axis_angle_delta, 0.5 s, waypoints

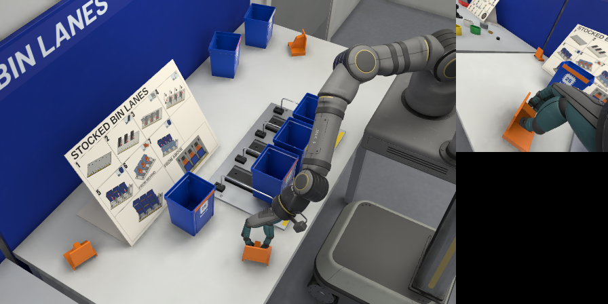R 278 581 49, -11 32 -94, 95 32 0, 14, tips 13 25 104, 18 52 105, 3 50 106. Base. Camera -32 1212 1159, 35 -57 -74, -86 -52 -1

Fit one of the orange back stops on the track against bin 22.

position: 0.0 0.0 1.8; gripper: 0.0; thumb: 0.2 1.7 -0.6; index: -0.1 -1.1 -0.4; middle: 0.1 -0.7 -0.3
base: 0.0 0.0 0.0
